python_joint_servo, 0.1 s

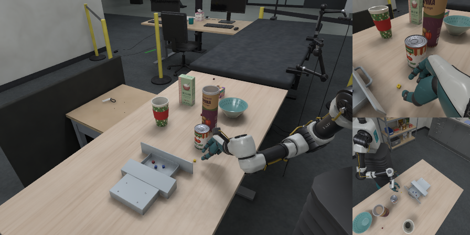R joints -19 32 120 -21 -90 136, 341 -478 53, 59 -22 -78, -34 -94 0, 17, tips 15 23 124, 15 66 125, 6 43 74, -10 40 66, -21 39 59. Torso joints 386. Camera 590 235 740, -16 -82 -55, -98 21 -4
arm.servo_j([-0.330, 0.563, 2.086, -0.373, -1.567, 2.378])
arm.gripper.move(0.017)
arm.move_thumb(0.015, 0.023, 0.124)
arm.move_index(0.015, 0.066, 0.125)
arm.move_middle(0.006, 0.043, 0.074)
arm.move_ring(-0.010, 0.040, 0.066)
arm.move_little(-0.021, 0.039, 0.059)
torso.move(0.386)

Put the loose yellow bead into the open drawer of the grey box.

arm.servo_j([-0.326, 0.562, 2.084, -0.372, -1.568, 2.376])
arm.gripper.move(0.007)
arm.move_thumb(0.016, 0.033, 0.122)
arm.move_index(0.017, 0.058, 0.123)
arm.move_middle(0.006, 0.043, 0.073)
arm.move_ring(-0.010, 0.040, 0.065)
arm.move_little(-0.021, 0.039, 0.058)
